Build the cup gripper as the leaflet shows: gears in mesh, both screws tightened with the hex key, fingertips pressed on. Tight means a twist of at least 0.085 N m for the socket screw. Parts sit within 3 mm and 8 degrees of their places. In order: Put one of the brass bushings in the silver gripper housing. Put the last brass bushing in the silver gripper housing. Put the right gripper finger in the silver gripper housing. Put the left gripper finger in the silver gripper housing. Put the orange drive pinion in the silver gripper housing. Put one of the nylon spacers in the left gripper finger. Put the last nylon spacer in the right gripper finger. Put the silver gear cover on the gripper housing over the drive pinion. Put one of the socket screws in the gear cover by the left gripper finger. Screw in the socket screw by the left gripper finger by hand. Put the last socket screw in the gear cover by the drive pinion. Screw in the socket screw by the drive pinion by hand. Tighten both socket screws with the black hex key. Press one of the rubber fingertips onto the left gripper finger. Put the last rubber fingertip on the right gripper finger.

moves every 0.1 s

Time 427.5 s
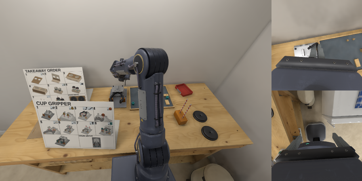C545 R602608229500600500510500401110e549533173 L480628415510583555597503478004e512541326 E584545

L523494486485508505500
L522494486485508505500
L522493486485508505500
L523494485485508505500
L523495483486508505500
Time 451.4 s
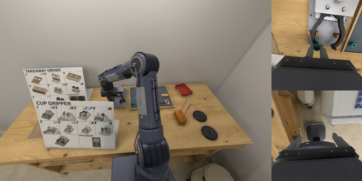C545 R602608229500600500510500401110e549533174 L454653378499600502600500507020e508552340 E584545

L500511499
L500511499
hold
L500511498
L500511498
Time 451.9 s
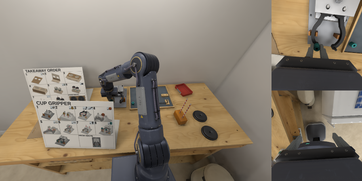C545 R602608229500600500510500401110e549533174 L454654378499600502600501507020e508552340 E584545

hold
hold
L500509498
L500508498
L500507498
L500506497
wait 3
L500505498
L500504498
L500503498
L500502499499500499514
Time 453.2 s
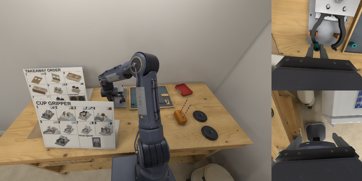C545 R602608229500600500510500401110e549533173 L454654377499600501600500507020e508552340 E584545

L500502499499500499508
hold
hold
hold
hold
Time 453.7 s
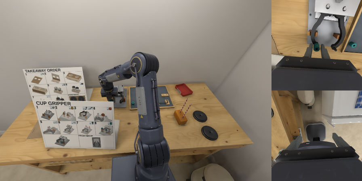C545 R602608229500600500510500401110e549533173 L455654377500600501600500507028e508552340 E584545

hold
hold
L499498499
L499494499
L499487499
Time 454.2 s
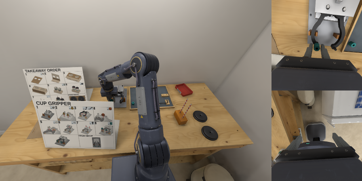C545 R602608229500600500510500401110e549533173 L455653377500600500600500507028e508552339 E584545

L500481499
L503479500
L508480501
L516484501
L522488502
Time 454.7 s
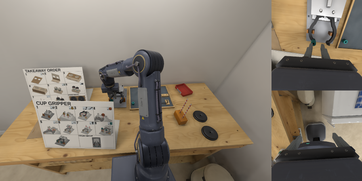C545 R602608229500600500510500401110e549533173 L459643378500600500600500507028e511547334 E584545

L524491502
L524492503
L524495502
L525499502
L525504501
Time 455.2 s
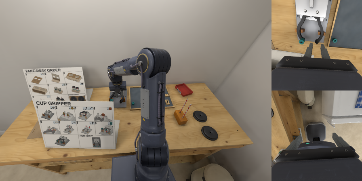C545 R602608229500600500510500401110e549533173 L470641380500600500600500507028e514543328 E584545

L525507501
L524507501
L525505501
L525505501
L525507500
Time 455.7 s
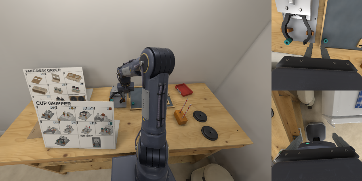C545 R602608229500600500510500401110e549533173 L485645381500600500600500507028e516541325 E584545

L523512500
L520516499
L516519499
L513520499
L509520499
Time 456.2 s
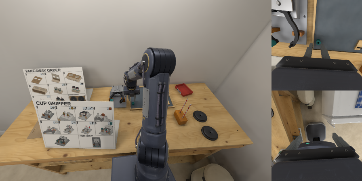C545 R602608229500600500510500401110e549533173 L494654381500600500600500507028e518542328 E584545

L505519499
L501514499
L499509499
hold
hold
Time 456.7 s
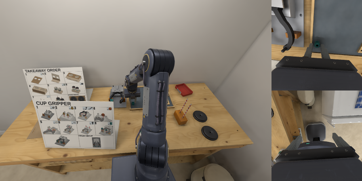C545 R602608229500600500510500401110e549533173 L494660381500600500600500507028e519545332 E584545

L500499500
hold
hold
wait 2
L500501498
L501503499
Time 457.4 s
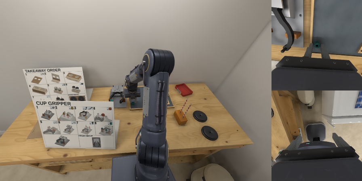C545 R602608229500600500510500401110e549533173 L495660381500600500600500507028e519545332 E584545

L501504499
L501504500
L500505499
L500505498
L500505498
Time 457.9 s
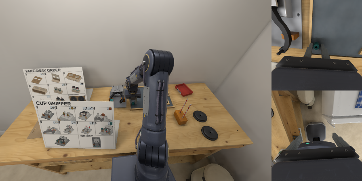C545 R602608229500600500510500401110e549533173 L495663381500600500600500507028e519546334 E584545

L500504499
hold
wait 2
L499499499500500500472
hold
hold
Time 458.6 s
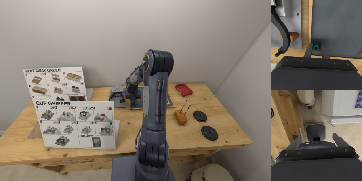C545 R602608229500600500510500401110e549533173 L495664381500600500600500507028e519547335 E584545

hold
hold
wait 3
L499497499
L499494499
L499488499
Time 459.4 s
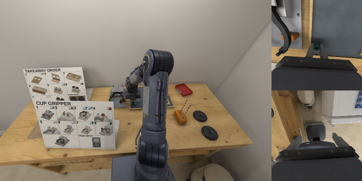C545 R602608229500600500510500401110e549533173 L495663381500600500600500507020e519547334 E584545

L500485499
L500481499
L499479500
L498479500
L497480500
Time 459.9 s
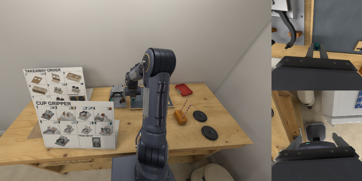C545 R602608229500600500510500401110e549533173 L495654381500600500600500507020e519543328 E584545

L493481498
L488483497
L485483496
L485485496
L484487497
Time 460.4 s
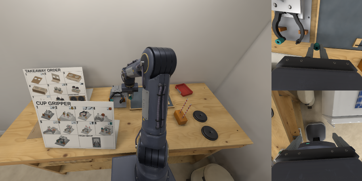C545 R602608229500600500510500401110e549533173 L490645380500600500600500507020e517540324 E584545

L483488499
L481492498
L479496497
L478499496
L479500497
